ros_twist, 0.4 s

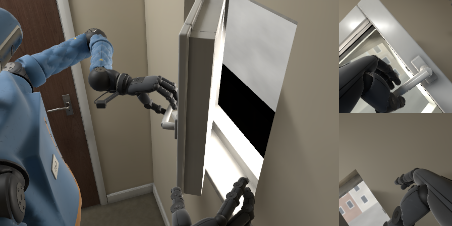R 403 -417 1650, 53 84 -10, 82 -48 30, 96, tips 17 -13 122, 29 106 124, 6 107 125, -18 107 121. L 463 -25 1554, 62 -34 -70, -60 36 -71, 25, tips 17 -24 123, 25 -64 124, 6 -66 124, -14 -66 121. Camera 232 -714 2060, 26 77 -59, 95 -32 0

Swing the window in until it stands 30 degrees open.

right_twist: {linear: {x: 0.000, y: 0.000, z: 0.000}, angular: {x: 0.00, y: 0.00, z: 0.00}}
right_gripper: {position: 0.096}
right_thumb: {thumb_x: 0.000, thumb_y: 0.000, thumb_z: 0.000}
right_index: {index_x: 0.000, index_y: 0.000, index_z: 0.000}
right_middle: {middle_x: 0.000, middle_y: 0.000, middle_z: 0.000}
right_ring: {ring_x: 0.000, ring_y: 0.000, ring_z: 0.000}
left_twist: {linear: {x: -0.094, y: 0.054, z: 0.099}, angular: {x: 0.00, y: 0.01, z: -0.27}}
left_gripper: {position: 0.061}
left_thumb: {thumb_x: 0.001, thumb_y: 0.019, thumb_z: 0.004}
left_index: {index_x: 0.001, index_y: -0.032, index_z: 0.003}
left_middle: {middle_x: 0.000, middle_y: -0.022, middle_z: 0.003}
left_ring: {ring_x: -0.001, ring_y: -0.027, ring_z: 0.001}
